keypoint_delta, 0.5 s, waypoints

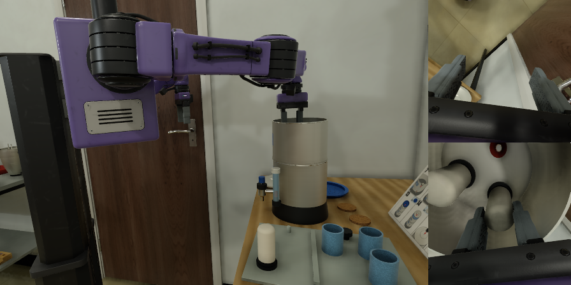R 262 116 836, 1 100 1, -99 1 14, 39. L -142 86 1110, 0 100 0, -37 0 93, 94. Base. Camera 398, -1 17 98, 100 6 0

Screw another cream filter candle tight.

R502500501514501495484500502 L502500501499501499499501499
